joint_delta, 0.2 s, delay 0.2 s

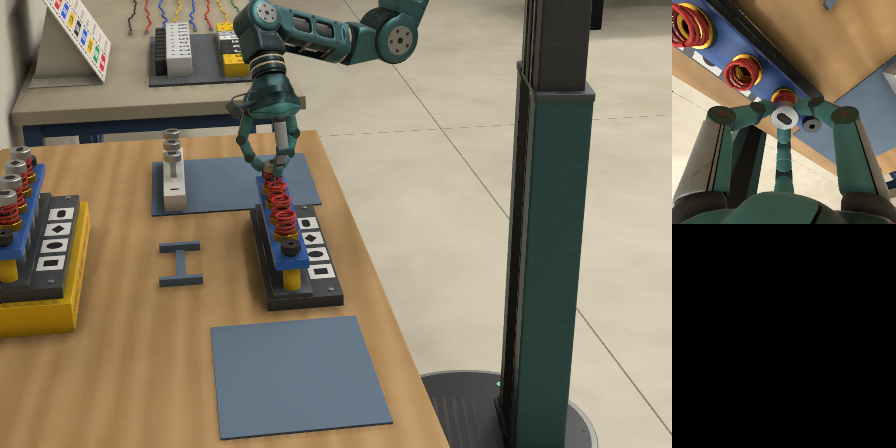R joints -29 18 92 40 -100 108, 404 257 977, 1 0 -100, 37 -93 0, 28, tips 0 -22 152, 20 12 152, -19 11 152. Torso joints 832. Base. Camera 270 2016 1627, 1 -92 -40, -100 -1 -1

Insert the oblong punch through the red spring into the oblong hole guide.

R500502514502488510505t500497500i502502500m498502500 B500500500
